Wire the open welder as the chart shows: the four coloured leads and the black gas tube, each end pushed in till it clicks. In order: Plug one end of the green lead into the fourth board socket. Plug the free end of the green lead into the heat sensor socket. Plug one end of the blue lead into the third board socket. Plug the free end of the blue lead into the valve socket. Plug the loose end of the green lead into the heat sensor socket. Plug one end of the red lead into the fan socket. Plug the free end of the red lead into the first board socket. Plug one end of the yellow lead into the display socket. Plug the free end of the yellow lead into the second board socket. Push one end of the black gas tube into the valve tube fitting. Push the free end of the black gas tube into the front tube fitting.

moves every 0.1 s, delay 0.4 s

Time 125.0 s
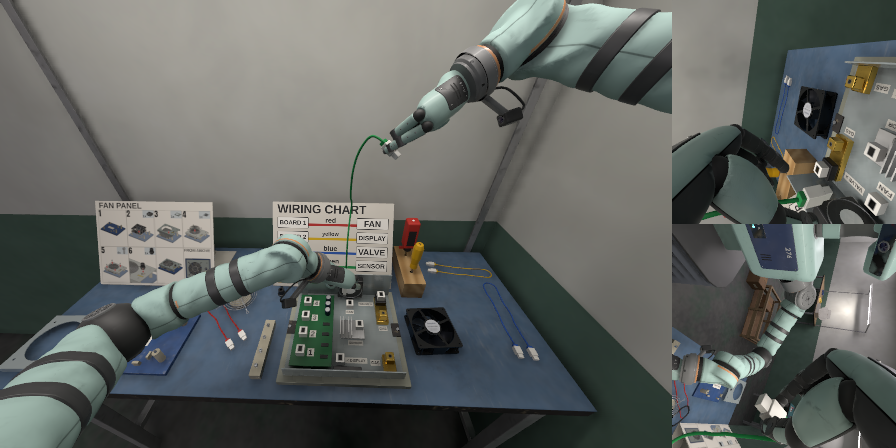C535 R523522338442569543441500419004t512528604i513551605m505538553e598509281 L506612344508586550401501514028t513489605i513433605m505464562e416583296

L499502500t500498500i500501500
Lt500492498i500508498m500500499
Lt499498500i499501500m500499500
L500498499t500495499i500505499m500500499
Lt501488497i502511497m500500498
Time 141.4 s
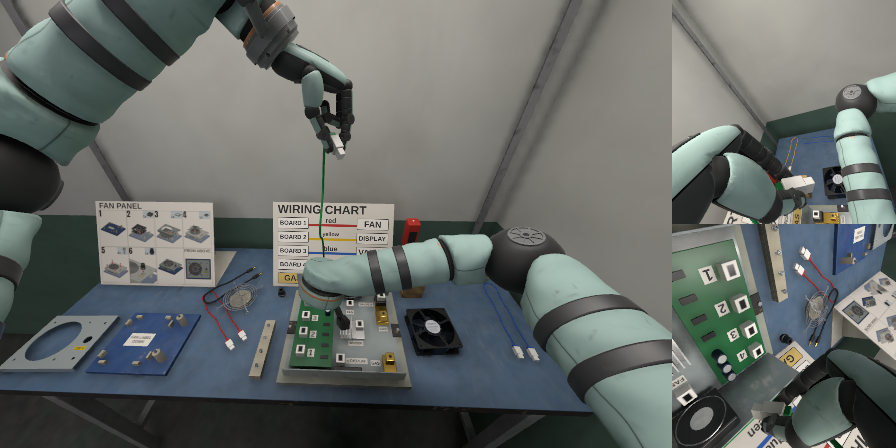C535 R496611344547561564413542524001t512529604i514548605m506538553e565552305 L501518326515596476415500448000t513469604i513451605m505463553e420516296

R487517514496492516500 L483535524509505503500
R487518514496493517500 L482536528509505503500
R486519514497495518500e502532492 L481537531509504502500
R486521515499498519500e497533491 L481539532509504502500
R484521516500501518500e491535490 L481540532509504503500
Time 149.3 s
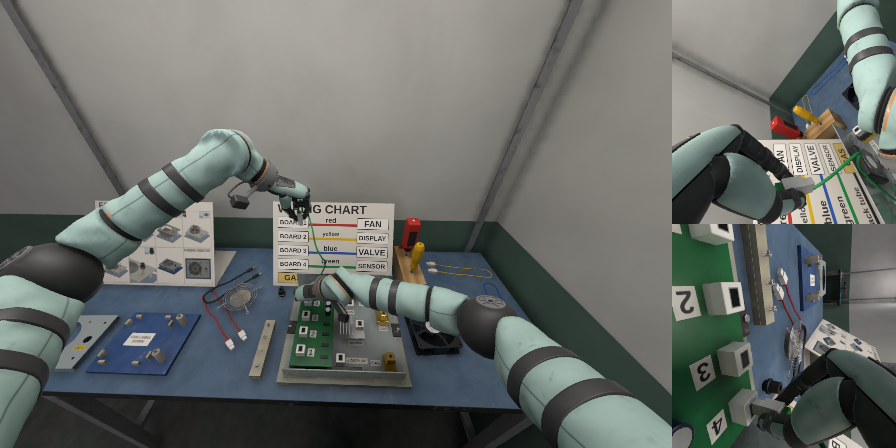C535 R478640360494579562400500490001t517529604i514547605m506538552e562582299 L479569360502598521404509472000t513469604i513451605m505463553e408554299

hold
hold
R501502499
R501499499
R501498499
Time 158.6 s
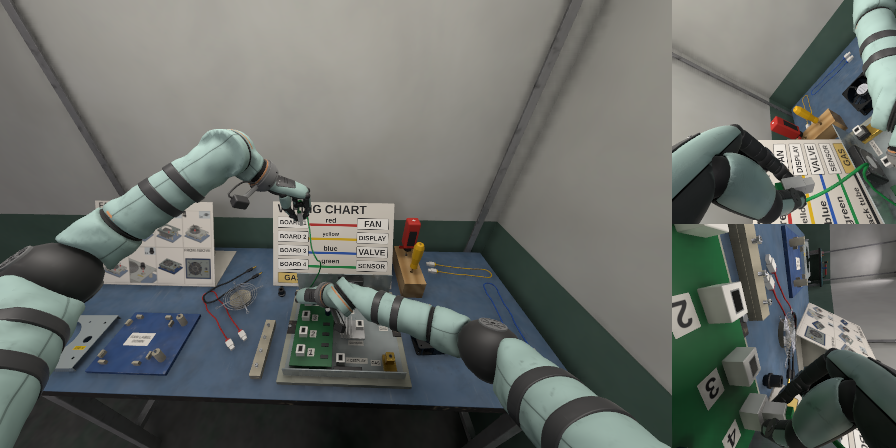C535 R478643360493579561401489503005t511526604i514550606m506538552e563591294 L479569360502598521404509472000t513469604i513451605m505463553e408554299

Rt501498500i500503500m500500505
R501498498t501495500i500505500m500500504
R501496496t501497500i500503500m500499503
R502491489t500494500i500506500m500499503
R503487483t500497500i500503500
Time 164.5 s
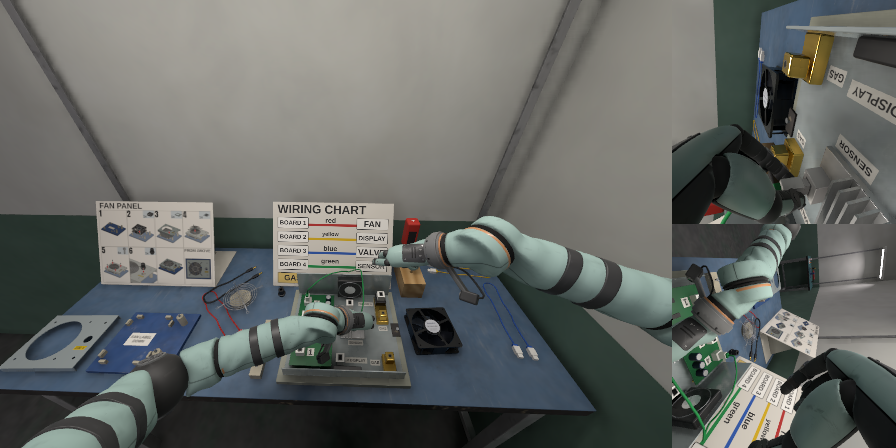C535 R531587340493579561401489503033t513508604i513571605m506536563e619561277 L517644342502580560400504497000t512469604i513451605m505463553e427604286

L499506499
L499507499
L499508499
L499508499
hold
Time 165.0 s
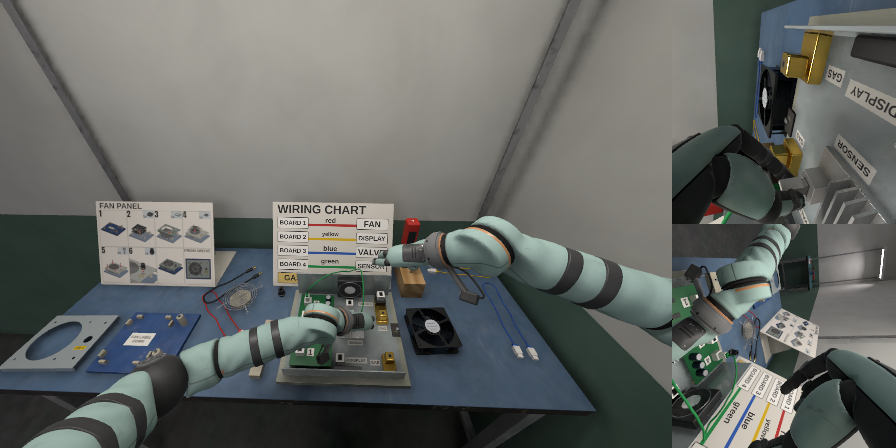C535 R531587340493579561401489503033t513508604i513571605m506536563e619561277 L517645342502579561400504498000t511469604i513451605m505463553e427605286

Lt506473487
L499504500
L499501500
L499500500
L499501500
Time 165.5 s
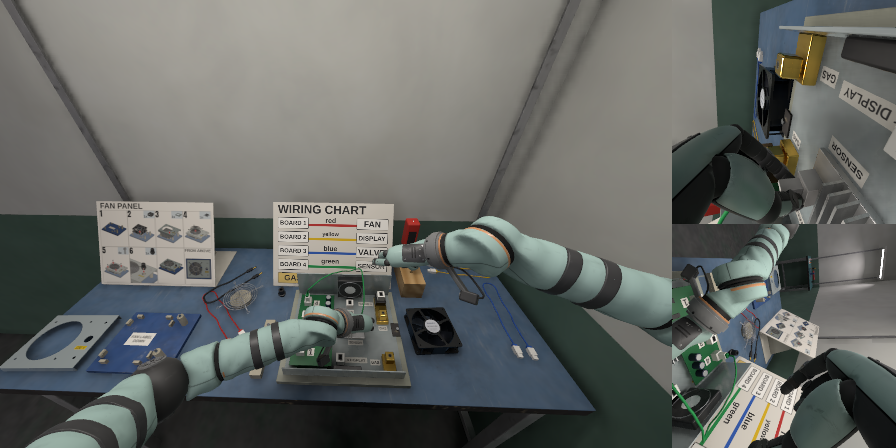C535 R531587340493579561401489503033t513508604i513571605m506536563e619561278 L518646342502579561400505497000t510469604i513451605m505463553e428605286

hold
hold
L499500500
L498499500
hold
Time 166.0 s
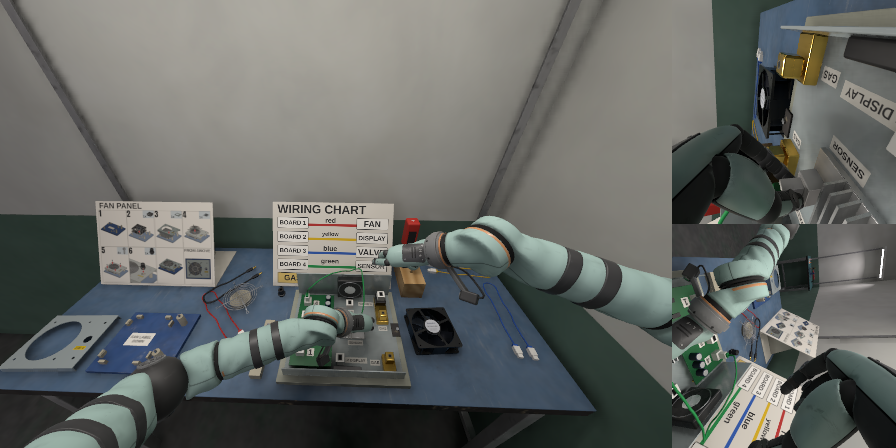C535 R531587340493579561401489503033t513508604i513571605m506536563e619561277 L517646341502580561400505497000t510469604i513451605m505463553e427605285

L498501499t503480492i504521491
Lt501493498i501507498
L499501500t500501500i500499500
Lt500501500
Lt500502500i500499500
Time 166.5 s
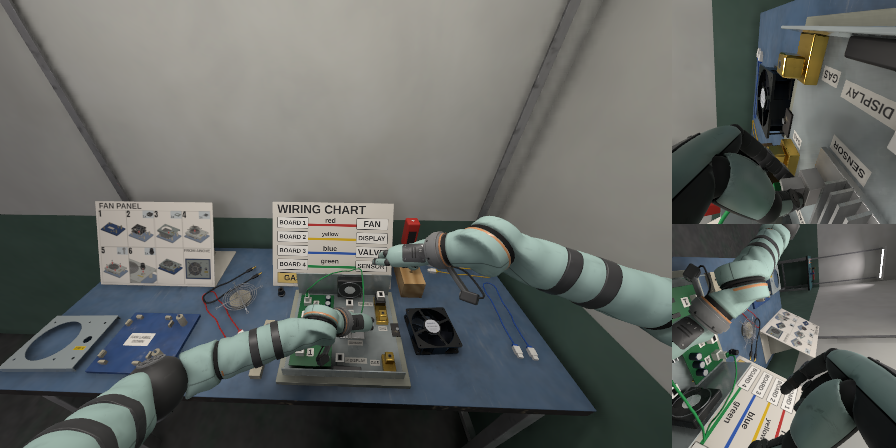C535 R531587340493579561401489503033t513508604i513571605m506536563e619561277 L517645341502580560400504498000t510469604i513451605m505463553e427605285

Lt501502500i500498500
Lt501506500i500495500m500500501
Lt502506500i500493499m500500502
Lm500501506
L499498499i500498500m500501504
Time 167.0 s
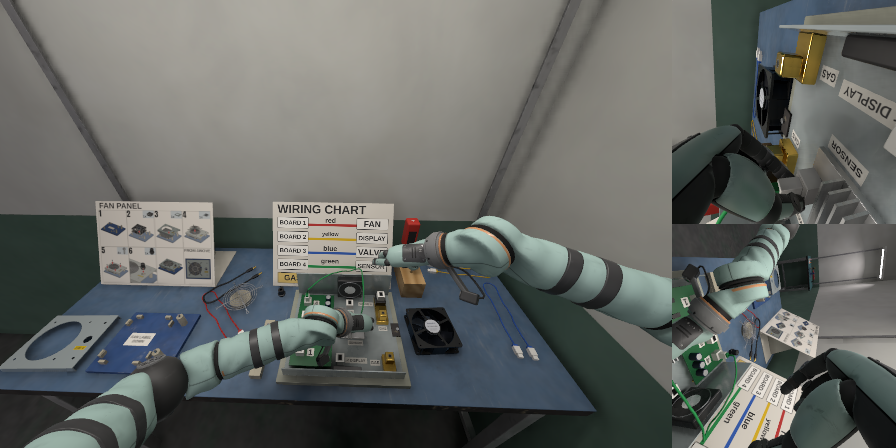C535 R531587340493579561401489503033t513508604i513571605m506536563e619561277 L517646341502580560400504497004t510472604i513448606m505463553e427605285

Lt501504500i499498500m500500505
L499498499t502508500i500496500m500500505
L499497499i500498500
L499497498t502510500i500497500m500500502
Lt502510500m500500501
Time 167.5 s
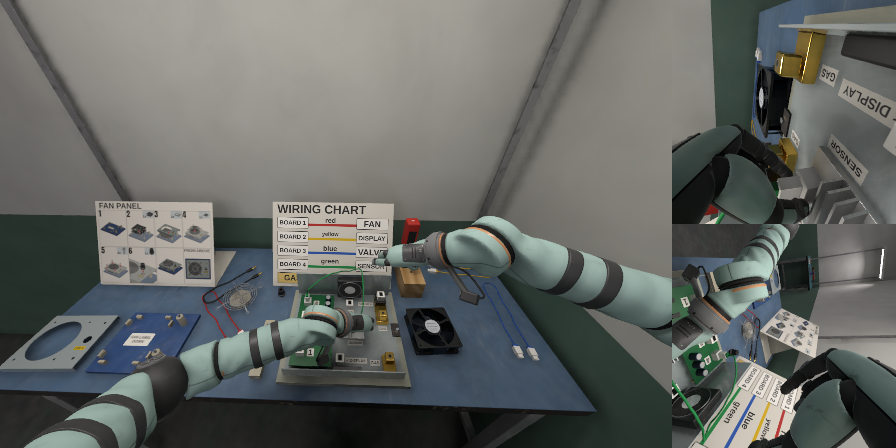C535 R531587340493579561401489503033t513508604i513571605m506536563e619561277 L517646341502580560400504497011t512477604i513442605m505464558e427605285

Lt502509501
Lt500503501
Lt500500501
hold
Lt499497500i500501500
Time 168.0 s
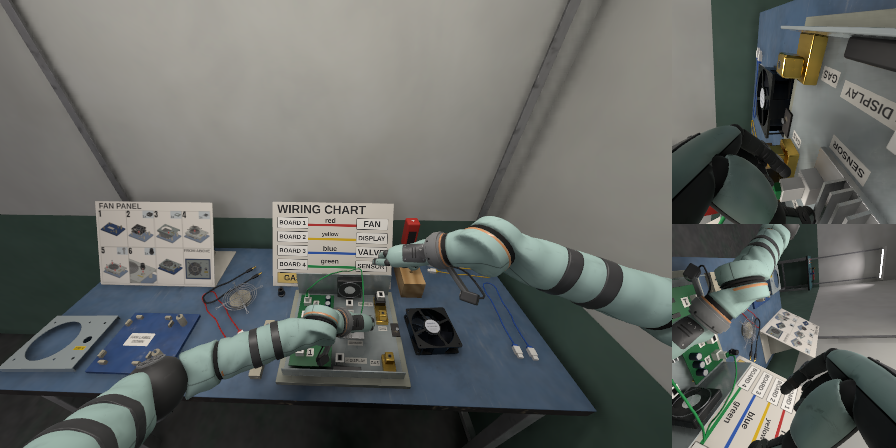C535 R531587340493579561401489503033t513508604i513571605m506536563e619561277 L517645341502580560400504497023t513486604i513438605m505464562e427605285

L499497498500502502500t500493499i501506499m500500499
L499496498500503504500t501486497i502513497m500500497
L500495498500504504500t502479494i503520494
L500495498500504504500t501479494i502519494m500500497
Lt499509502i498490503m500500502
L499497498t498513503i497487503m500500502
Lt499514503i498486503
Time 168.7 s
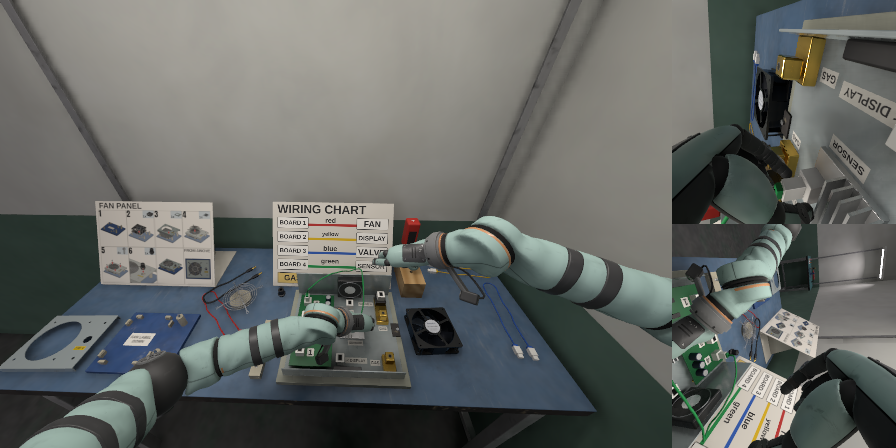C535 R531587340493579561401489503033t513508604i513571605m506536563e619561277 L517645341500580560400500501008t514476603i514447603m506464560e427602287

Lt499500501i499500501m500500502
Lt500492500i500506500
Lt500490499i501509499
Lt500493500i501508500
Lt500495500i501507500
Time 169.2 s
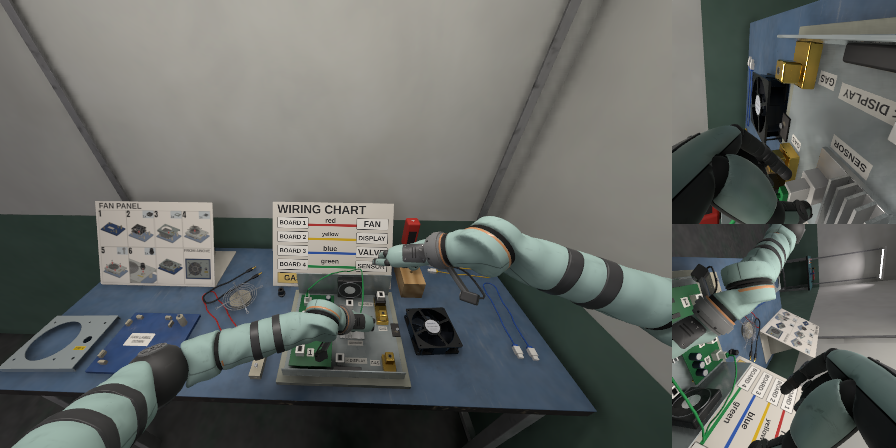C535 R531587340493579561401489503033t513508604i513571605m506536563e619561277 L517644340500580560400497503019t512483605i512438606m506464561e427601288

Lt500496500i500506500
Lt500495500i501507500
Lt500495498i501507498m500500499
Lt502485494i503517493m500500498
Lt503476489i505525487m500500497
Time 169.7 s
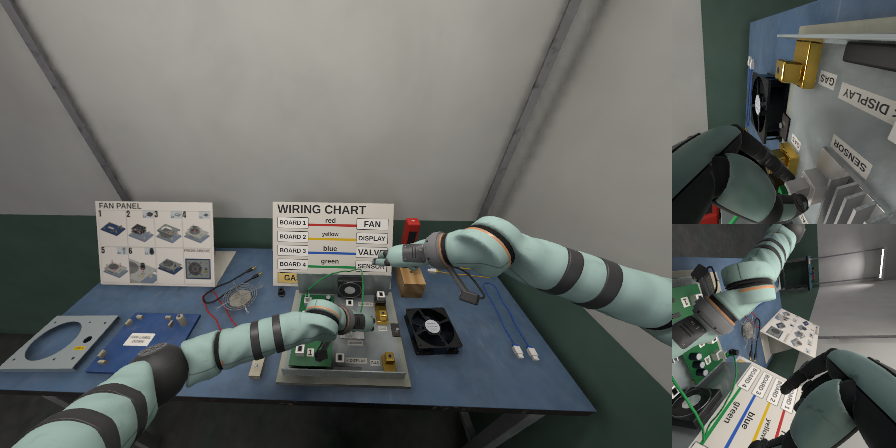C535 R531587340493579561401489503033t513508604i513571605m506536563e619561277 L517644340500580560400497503003t513472605i513449606m506464563e427601288

Lt503474488i505526486m500500497
Lt503474488i505527486m500500497
Lm500500497
hold
Lm500500497
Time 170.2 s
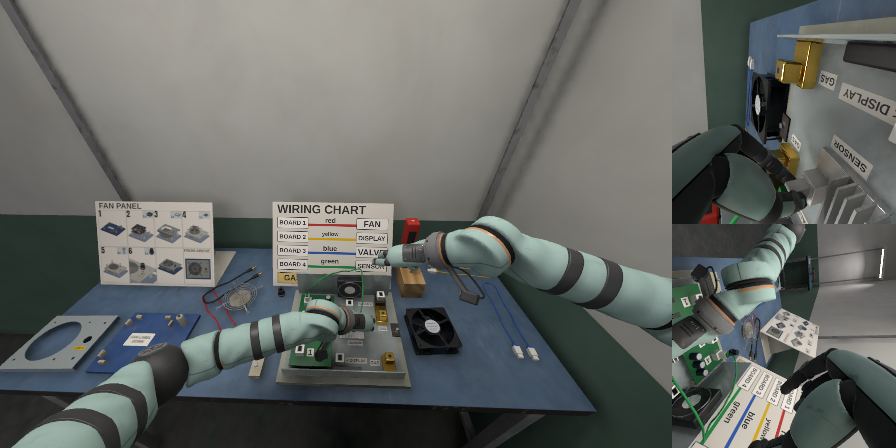C535 R531587340493579561401489503033t513508604i513571605m506536563e619561277 L517644340500580560400498503000t513470604i514452606m506464560e427601288

hold
L499501498
L498504498m500500498
L498506499
L498508499
Lt505475488i505527486m500499499
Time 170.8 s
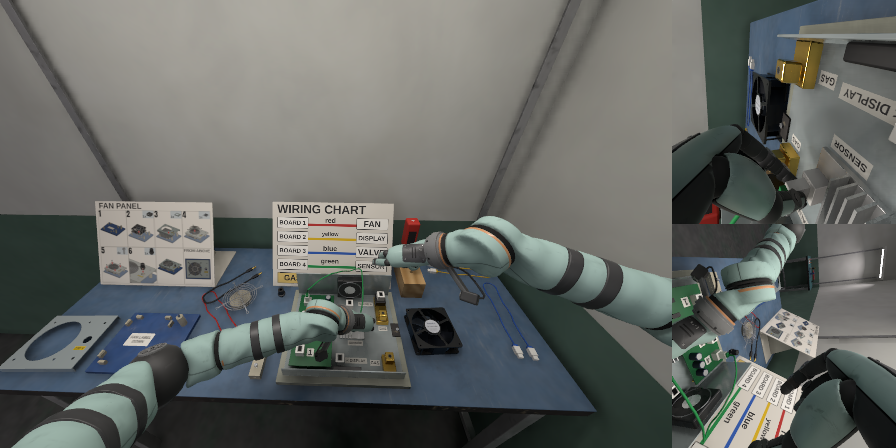C535 R531587340493579561401489503033t513508604i513571605m506536563e619561277 L517644340500580560400498503000t512470604i514452606m506464555e427601288

L498506500
L499502500
L499498500
L499498500
hold
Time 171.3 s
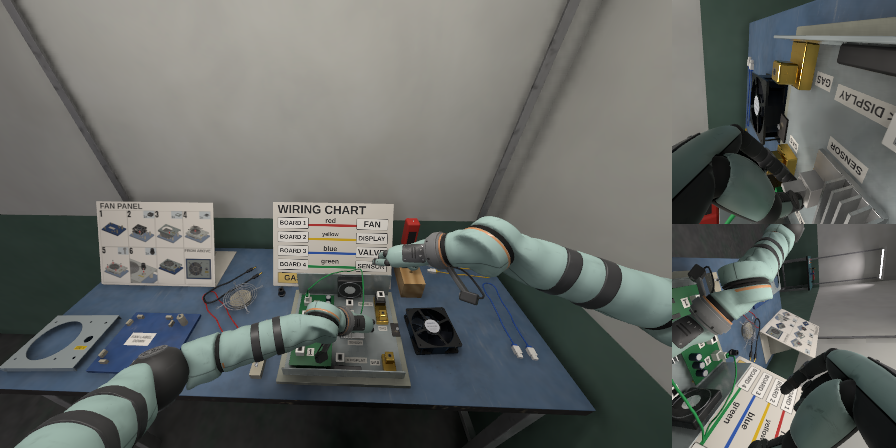C535 R531587340493579561401489503033t513508604i513571605m506536563e619561278 L517645341500579561400498503000t510469604i513451606m506463553e427602289

hold
L498498499
L499496499
L499496500t503475488m500500499
L499495499
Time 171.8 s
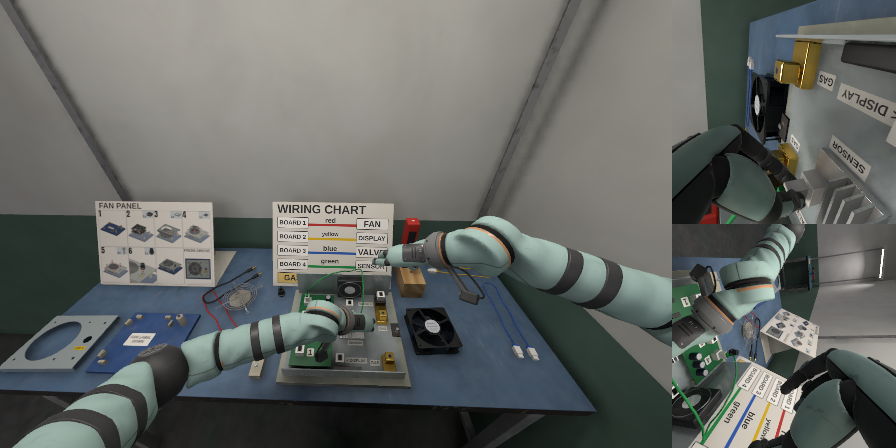C535 R531587340493579561401489503033t513508604i513571605m506536563e619561277 L517644340500580560400498503000t512470604i513451606m506463553e427601288

hold
L499496499
hold
hold
R489493493500499498500
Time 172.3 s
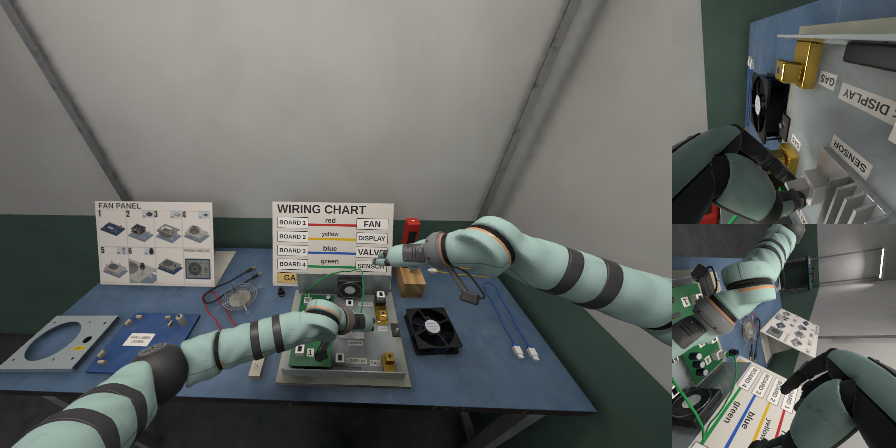C535 R531587340493579561401489503033t513508604i513571605m506536563e619561276 L517644340500580560400497503000t512470604i514451606m506462552e427601288

R478486487500498495500 L498498498
R470480483500497492500 L498499498
R464476479500497491500 L498500498t501480492i504521490
R462474477501497490500 Lt500493498i501508498
R463475477501496490500e465471527 Lt501501500i501500500
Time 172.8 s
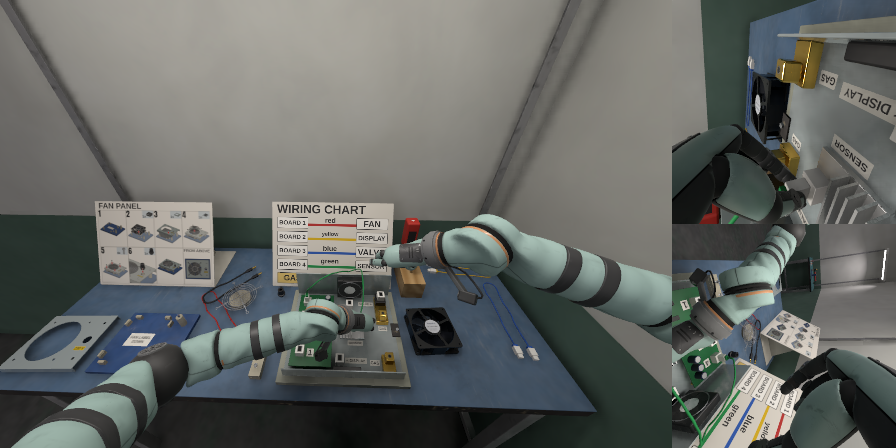C535 R527584337494579561400492501033t513508604i513571605m506536563e616559280 L517644340500580560400497503000t512470604i514451606m506463552e426601288

R463476478500496490500e463466524 L499499498t501502500i500499500
R463476477500496490500 L499497497t501500500i500501500
R464475477500496491500 L499491491t501500500
R464474476500496491500 L499485484t500502500i500499499
R465475476500496490500 L499482479t500508500i500493498m500500503
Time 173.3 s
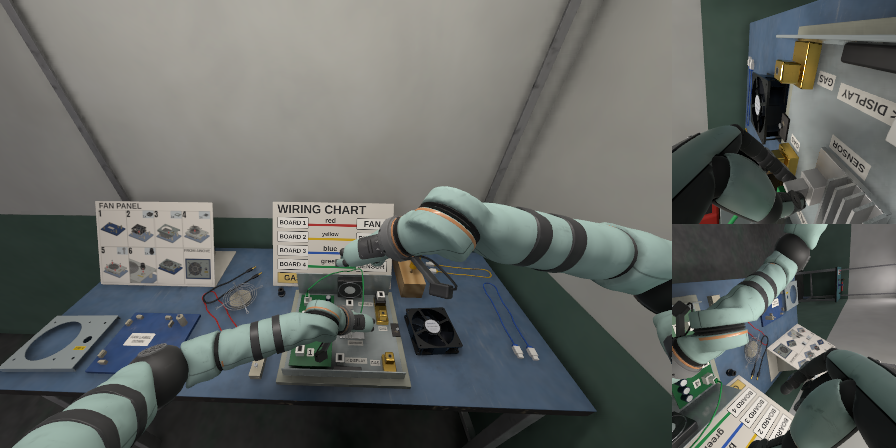C535 R508572326505578562401511495033t513508604i513571605m506536563e599544294 L517644340500580560400498503003t512471604i513449606m506463552e427601288

R465476477500497490500 L499480478500499500500t500502500i500498499m500501504
R464476479500497491500 L497481484498497500500t501505500i500495500m500501507
R466476480501496492500 L495484492497494499500t501509500i500492500m500501506
R472479482501496493500 L492488503496490498500t500514500i499487500
R479483485500498494500 L489491512494487498500t500514500i500487500m499500503
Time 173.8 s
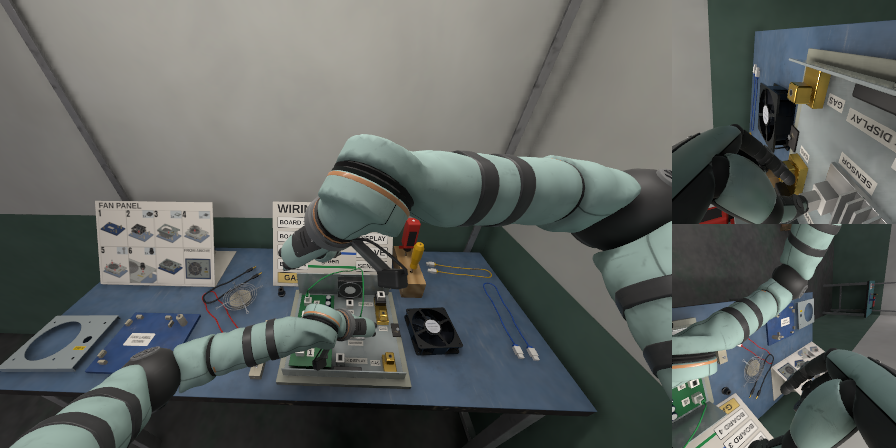C535 R489559313516576563405530488033t513508604i513571605m506536563e574525300 L517637332500580560400498503009t512476604i513445605m506463555e424602287

R489490491500499497500 L488494519493485498500i500491500
L488495523493484498500
L488495524493484498500
L488495524493484497500
L487496524493483497500
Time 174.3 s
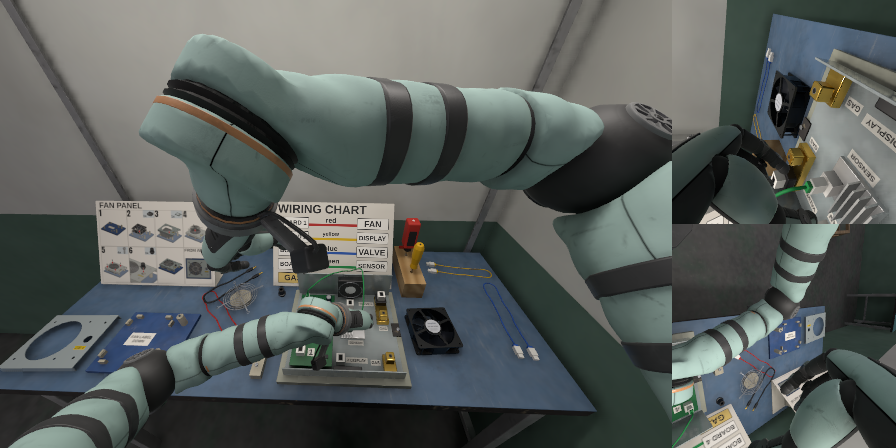C535 R475549305523573564411542484033t513508604i513571605m506536563e556514297 L512631335491585551402500483030t513490604i513431605m505464562e424602287

R500498498 L485496523493483498500
L487496518494486498500
L491496514496490498500
L496497507498494499500
hold
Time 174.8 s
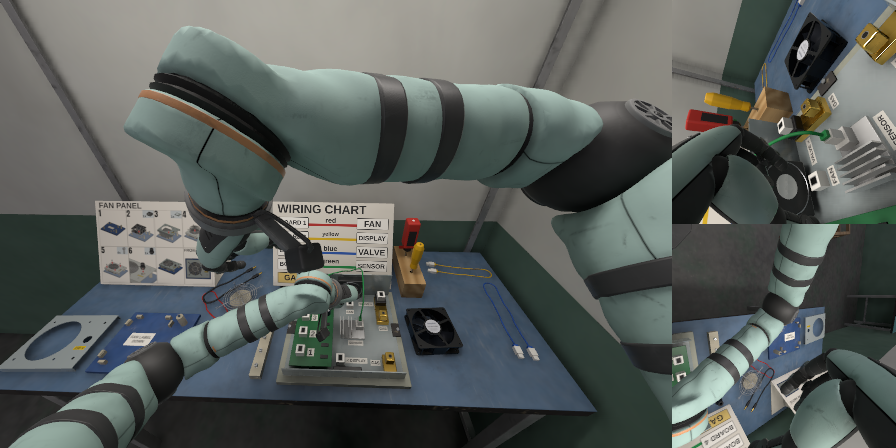C535 R475549305522573564410541484033t513508604i513571605m506536563e556514296 L503630348482593533412500452033t513492604i513429605m505464562e426600289

hold
hold
hold
hold
R502499499 L501499499
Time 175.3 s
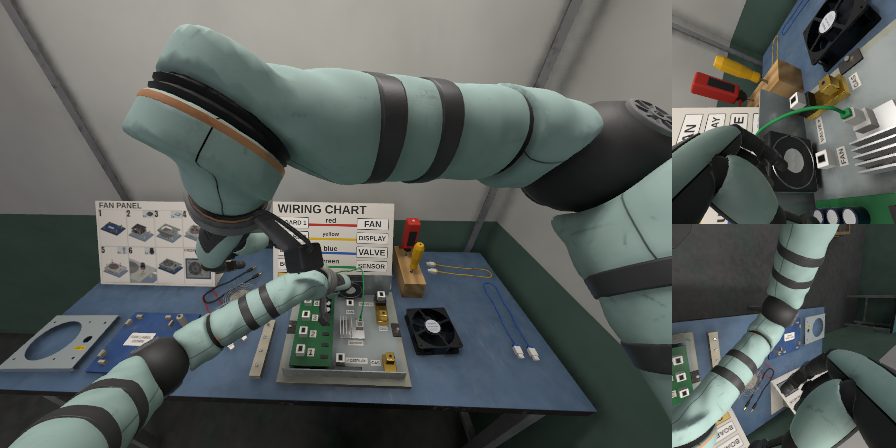C535 R475549305522573564410541484033t513508604i513571605m506536563e556514296 L501630352481594528417500444033t513492604i513429605m505464562e427599290

L502499499
hold
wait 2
B500499497
B500497489
B499494477
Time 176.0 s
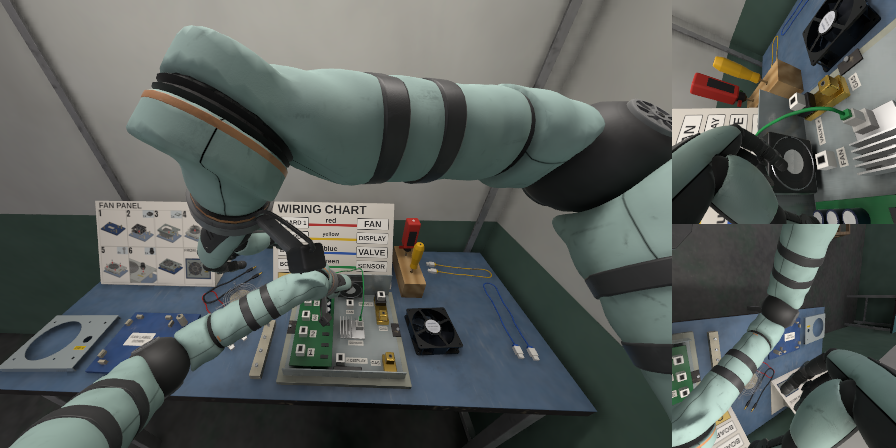C535 R475549305522573564410541484033t513508604i513571605m506536563e556514297 L501630352481594528417500444033t513492604i513429605m505464562e428599290

B499490465
B499487454
B498485445
B497483437
B497481431
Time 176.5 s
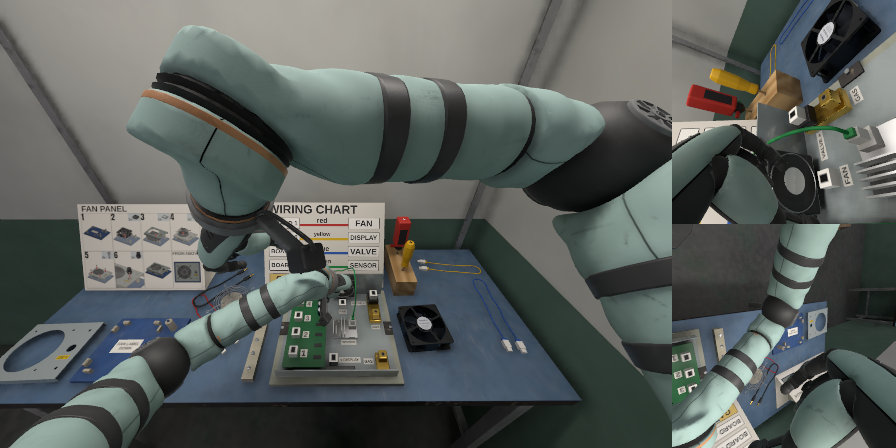C535 R476549305522573564411542484033t513508604i513571605m506536563e558514296 L502630352481594528417500444033t513492604i513429605m505464562e429599290

Li499494500 B497480427
Li498483501 B496479425
Li499495500 B496479425
B497480426
L499498498i500501500 B497481431
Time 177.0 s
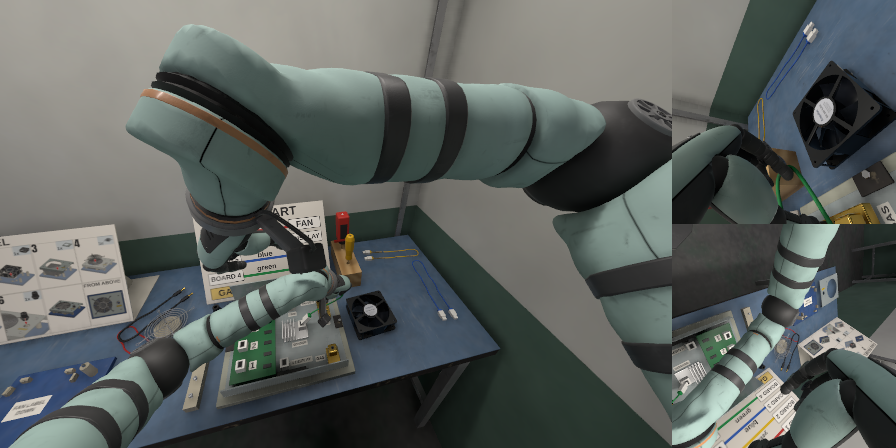C535 R476549305522573564411542484033t513508604i513571605m506536563e557514296 L501630352481594528417500444031t513492604i513433606m505464562e429599290

B497482437
B498485445
B498488455
B498490465
B499493476
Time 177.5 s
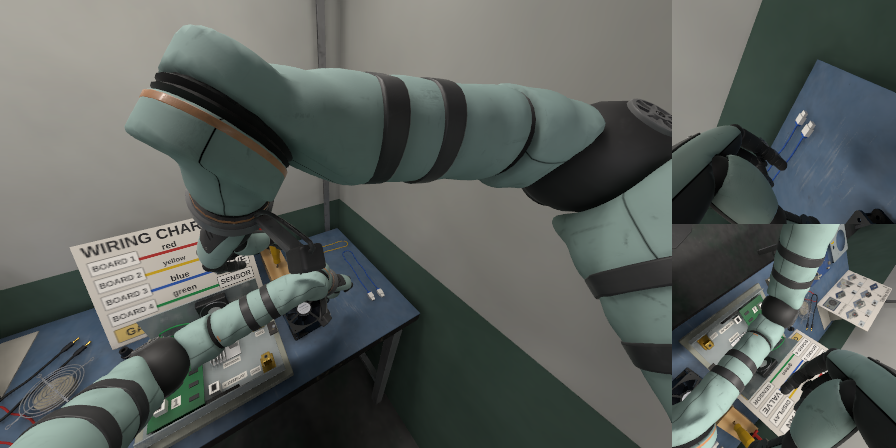C535 R475549305522573564410541484033t513508604i513571605m506536563e556514296 L501630352481594528417500444034t513492604i512428605m505464562e427599290

B500497489
hold
hold
hold
hold
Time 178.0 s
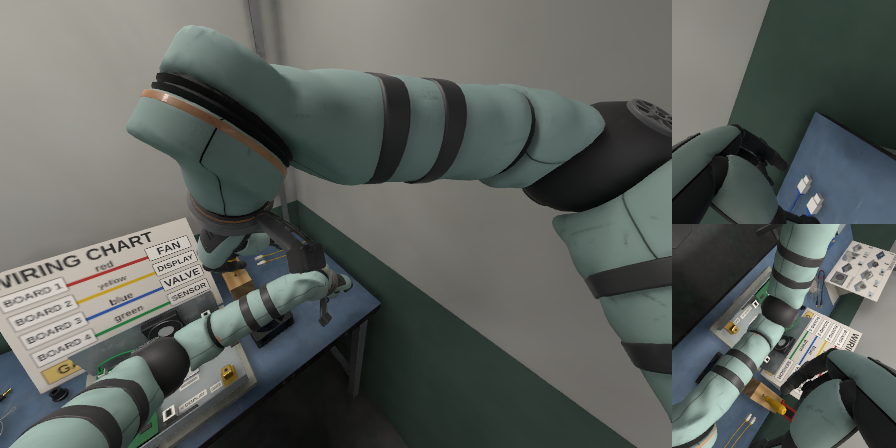C535 R475549305522573564410541484033t513508604i513571605m506536563e555514297 L501630352481594528417500444034t513492604i512428605m505464562e427599290

hold
hold
hold
hold
L499506510
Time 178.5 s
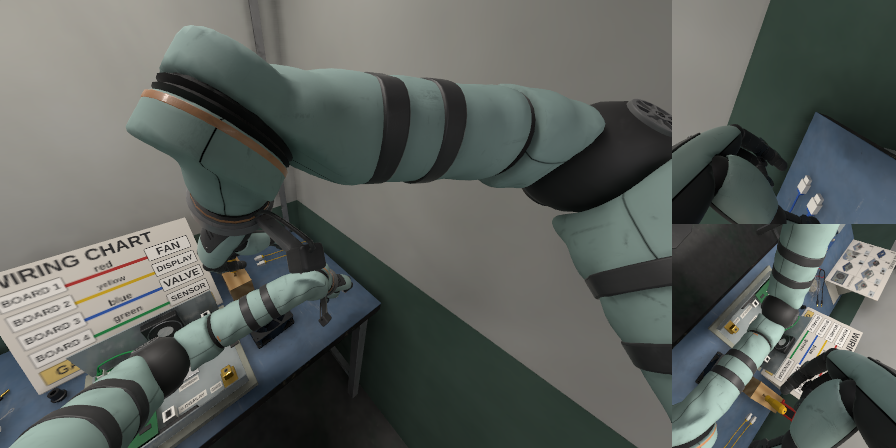C535 R475549305522573564410541484033t513508604i513571605m506536563e556514297 L501630352481594528417500444034t513492604i512428605m505464562e428599290

L498514521
L498521530
L497524536501499500500
L497522533
L497517525
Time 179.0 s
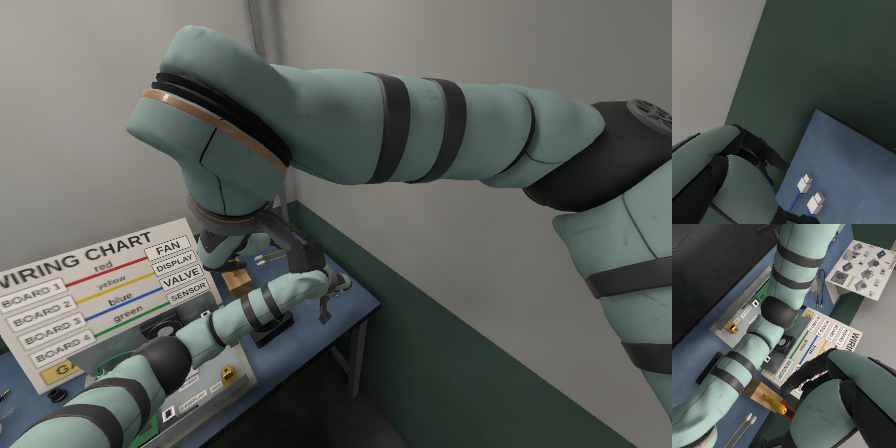C535 R475549305522573564410541484033t513508604i513571605m506536563e556514297 L500633357481594528417500444034t513492604i512428605m505464562e429598291

L498509513
hold
hold
hold
L501503500t500497500i500502500
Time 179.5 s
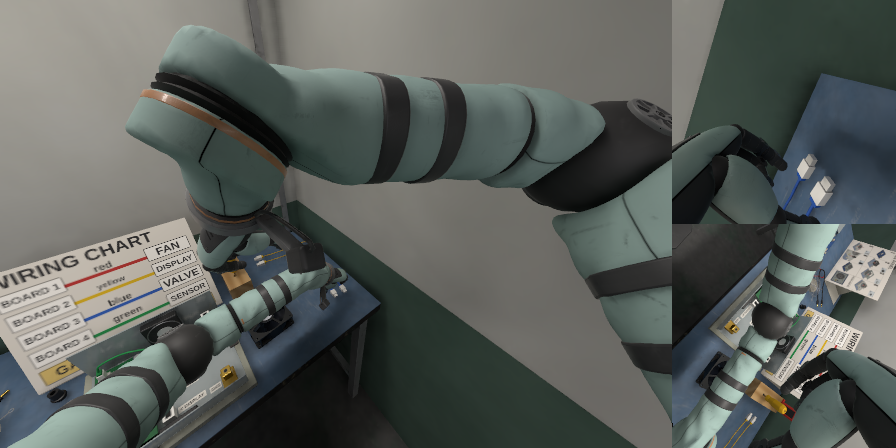C535 R475549305522573564410541484033t513508604i513571605m506536563e556514296 L499644371480594527418500443034t513492604i512428605m505464562e438595294

L501507501i501502500
L500510503500501500500t500491500i501508500m500500499
L500512503t500496500i500503500m500500501
L500512503500501500500t500496500i500505500
L500510502501501500500t500497500i500505500
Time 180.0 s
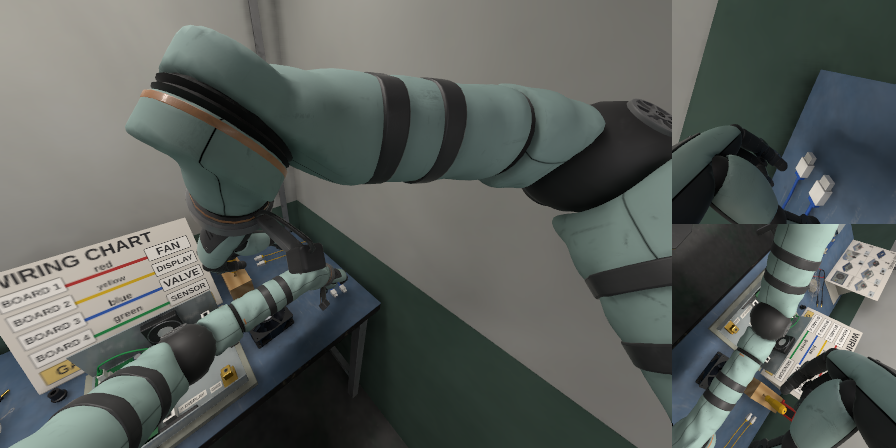C535 R475549305522573564410541484033t513508604i513571605m506536563e556514296 L499646372481594528418500443031t513491604i512430605m505464562e439596294

L500508501501501500500t500496500i500505500
L500507500t500496500i500505500
L500505500t500499500i500502500m500499500
L500504499t500493499i500508498m500499499
L500501499t500499500i500502500
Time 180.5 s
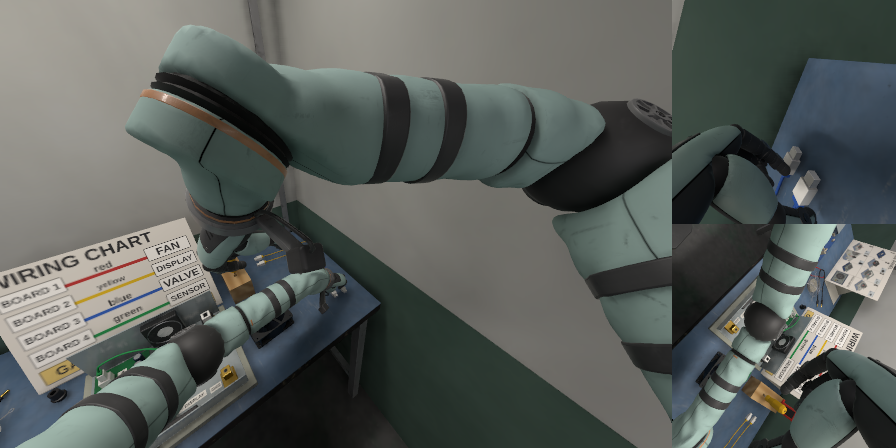C535 R475549305522573564410541484033t513508604i513571605m506536563e556514296 L498653374481594529417500445021t513484604i513438606m505464563e442596294

Lt501493499i501508499m500500499
Lt501488497i501511497m500500497
Lt500499500i500501500m500500501
Lt499499501i499501501
Lt500500501i500499501m500500502
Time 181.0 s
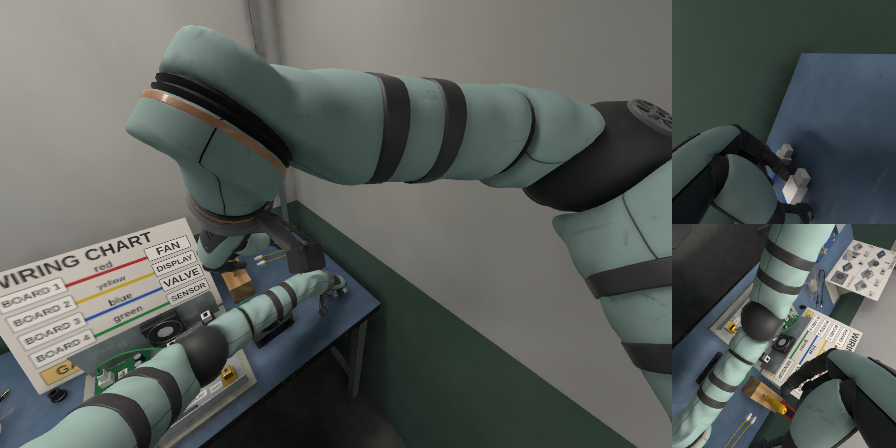C535 R475549305522573564410541484033t513508604i513571605m506536563e556514297 L498656375481594529417500445015t513480604i513443605m505463562e444596294

Lt501491498i501508498m500500498
Lt502483495i503516494
Lt502483495i503516494m500500497
Li502516494m500500497
hold
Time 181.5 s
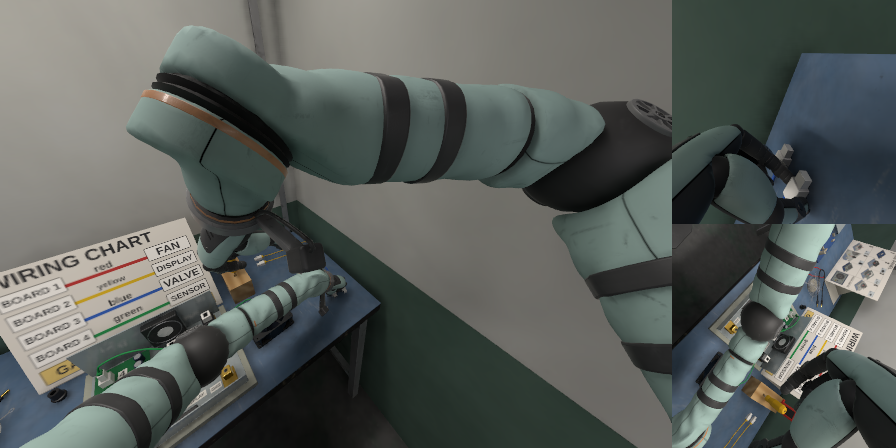C535 R475549305522573564410541484033t513508604i513571605m506536563e556514297 L498656375481594529417500445006t513475604i513448605m505463562e444596294

Lm500500497
hold
L500498499
Lm500500498
Lt501487496i502513495m500500498
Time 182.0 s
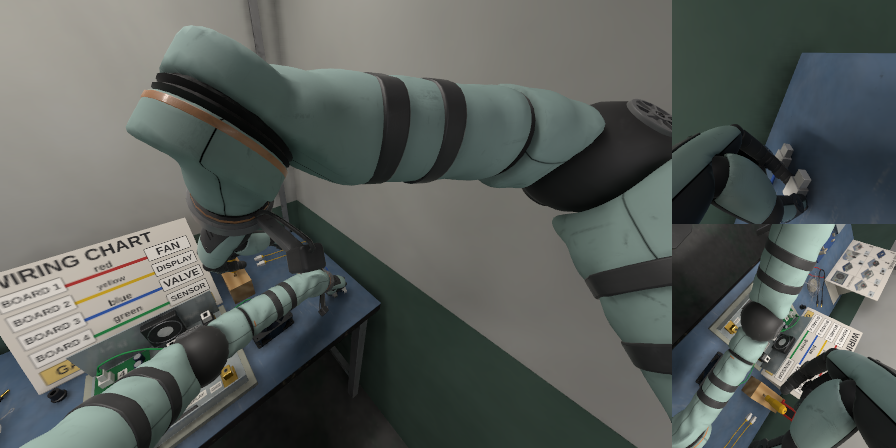C535 R475549305522573564410541484033t513508604i513571605m506536563e556514297 L498656375481594529417500445004t513473604i513450605m505463556e444596294

L501497499t501493498i502508498m500500498
Lt501495498i501506498m500499498
L500497498
L500497498
L500496499
L500493499
L500488498
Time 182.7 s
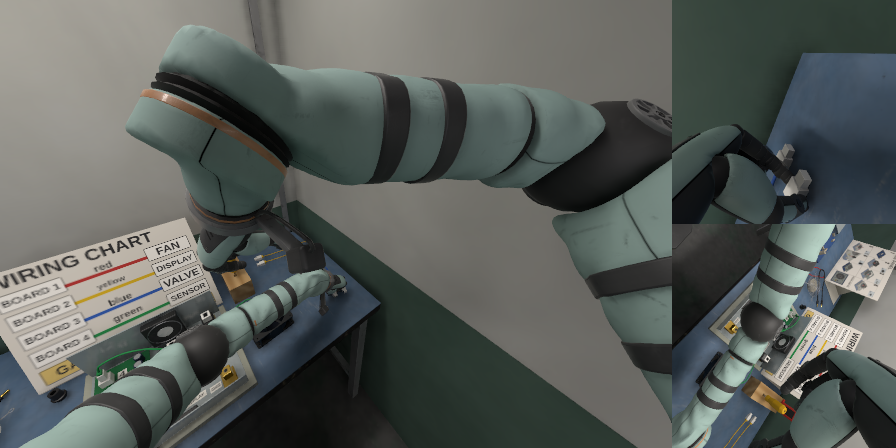C535 R475549305522573564410541484033t513508604i513571605m506536563e556514296 L499655375481594529417500445005t513474604i513450605m505462553e444596294

L500483499
L500474499
L500465499
L499457499t500492498i501507498
L500451498t500490497i501509497
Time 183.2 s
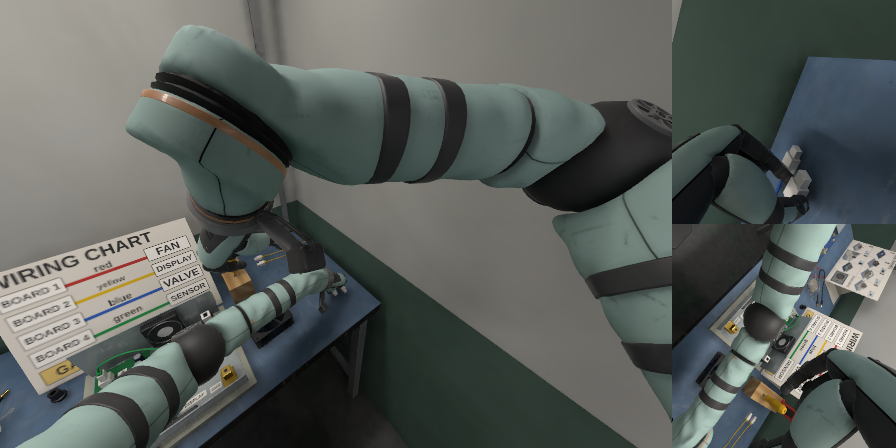C535 R475549305522573564410541484033t513508604i513571605m506536563e556514296 L498651375481594529417500445006t513474604i513450605m505462553e442595295

L500448496501502500500t501489497i502510497
L499448494503505500500t501487496i502512495
L499450491505508500500t502485496i503514495
L499452488507511500500t502484495i503516494
L498452486509513499500
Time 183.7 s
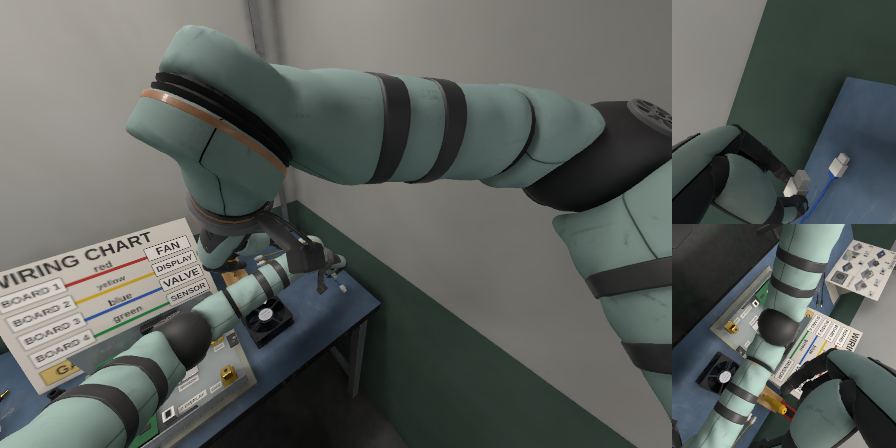C535 R475549305522573564410541484033t513508604i513571605m506536563e556514296 L498627374482594530416501446005t513474604i513450605m505462553e435589298

L497452486510515499500t502484494i501517493
L497453485510515500500
L497454485510515500500
L498454487510515499500
L498455489510515499500
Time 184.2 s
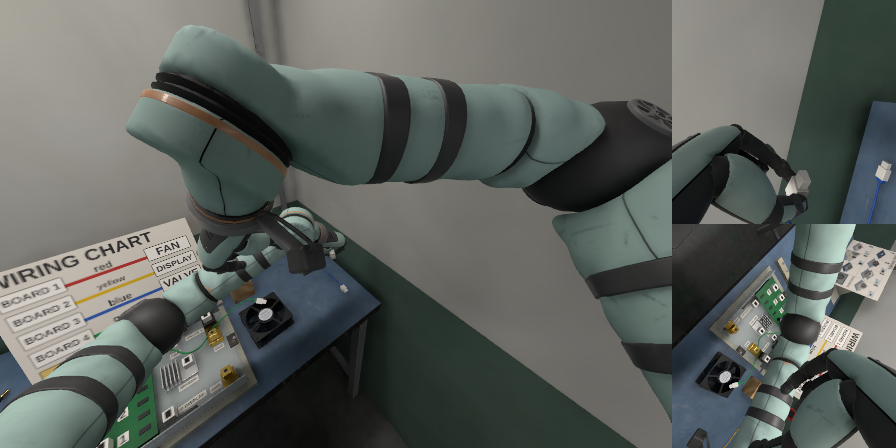C535 R475549305522573564410541484033t513508604i513571605m506536563e556514296 L497601369491588547406509466004t512473604i515450605m505462553e424582299

L497453490510515499500
L497452490510515499500
L496454490510515499500
L495455491510515499500
L497455491510515499500
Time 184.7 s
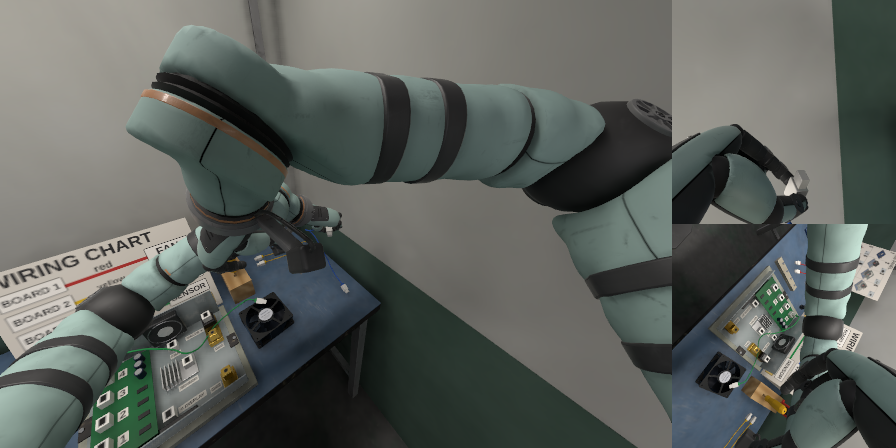C535 R475549305522573564410541484033t513508604i513571605m506536563e556514296 L496575363507577563401513496004t513473604i513450605m505462553e415573299

L499455489510515499500
L499454489510515499500
L499454489510514499500
L499455489510514499500
L499455489511515500500t502486496i502514495
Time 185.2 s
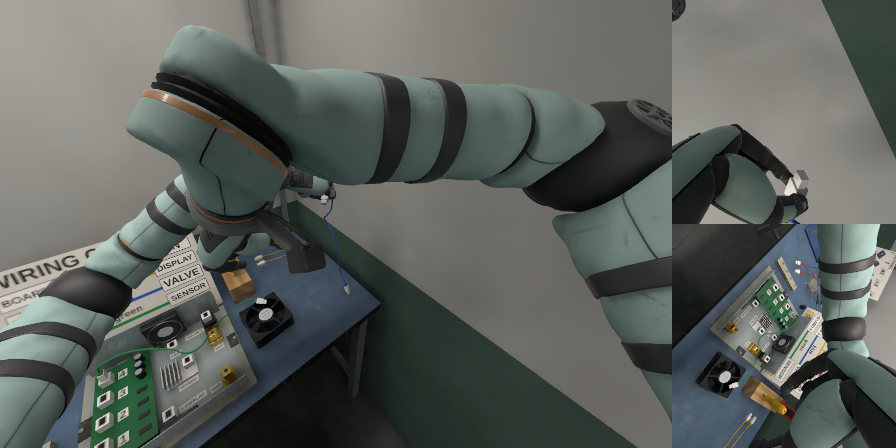C535 R475549305522573564410541484033t513508604i513571605m506536563e556514296 L495550358528563572404512527004t513473604i513450605m505462553e411563300

L500455489511515500500t502484495i503515494
L500456488510514499500t502483494i503516493
L498458485508511499500
L497461483506508499500
L499469485503505500500t502486495i502514495
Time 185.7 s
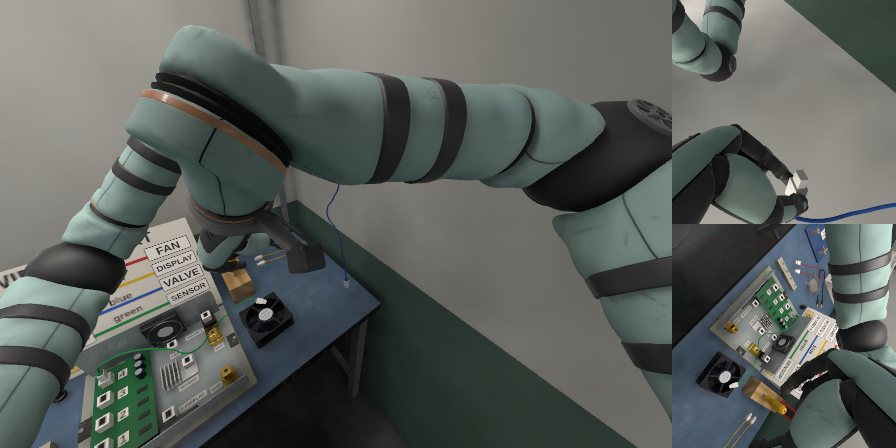C535 R475549305522573564410541484033t513508604i513571605m506536563e556514296 L494525352550548572416505554004t513473604i513450605m505462553e414552302

L502477488t501492498i501508498
L504487488t501494498i501507498
L505495489
L506498493
L508499498
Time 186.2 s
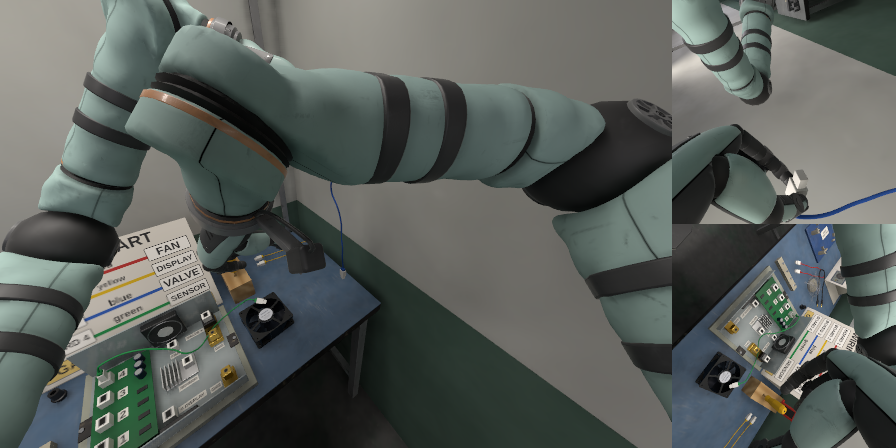C535 R475549305522573564410541484033t513508604i513571605m506536563e556514297 L494506345560541569424500566005t513473604i513449605m505462553e416541303

hold
hold
hold
hold
hold
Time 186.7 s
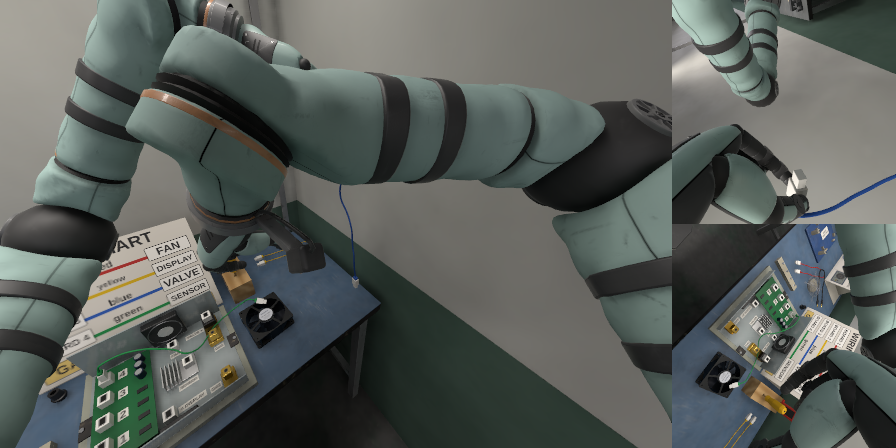C535 R475549305522573564410541484033t513508604i513571605m506536563e556514296 L496506343560542569424500565005t513474604i513450605m505462553e417541303

hold
L502498498
hold
hold
hold
